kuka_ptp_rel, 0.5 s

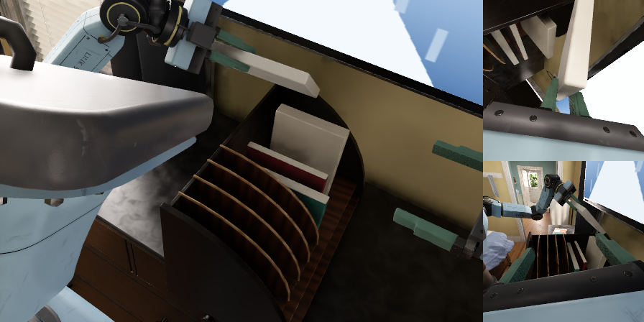R joints 50 40 -3 91 -59 89 -56, 461 -240 1405, 9 99 -12, 96 -5 27, 110. L joints 70 30 -32 101 -109 76 127, 558 97 1407, 58 -67 -45, 65 6 75, 20. Torso joints 459. Camera -2 -213 1812, 62 32 -71, 53 -84 8

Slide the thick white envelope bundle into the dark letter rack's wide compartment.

R: PTP_REL {A1 0.04, A2 -0.03, A3 -0.06, A4 0.05, A5 -0.05, A6 -0.05, A7 0.05}
L: PTP_REL {A1 12.28, A2 -15.58, A3 -4.94, A4 -23.73, A5 7.83, A6 11.41, A7 13.56}
L: GRIP(0.0)
